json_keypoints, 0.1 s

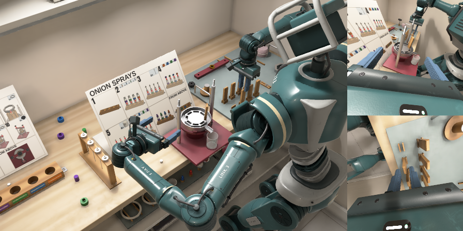R 372 -106 110, 0 0 -100, 100 0 0, 22. L 327 362 203, 25 -95 -21, -97 -25 0, 109. Base. Camera -398 887 1057, 58 -46 -67, -64 -77 -3
{"right": {"points": [371.9, -106.4, 230.4, 350.7, -106.5, 110.4, 393.0, -106.3, 110.4]}, "left": {"points": [297.4, 476.0, 227.8, 264.6, 346.2, 203.0, 389.0, 378.4, 203.0]}, "base": [0.0, 0.0, 0.000]}

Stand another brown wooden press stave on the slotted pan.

{"right": {"points": [371.9, -104.5, 220.4, 350.7, -104.5, 100.4, 393.0, -104.3, 100.4]}, "left": {"points": [297.2, 476.2, 227.7, 264.5, 346.5, 203.0, 388.9, 378.7, 203.0]}}
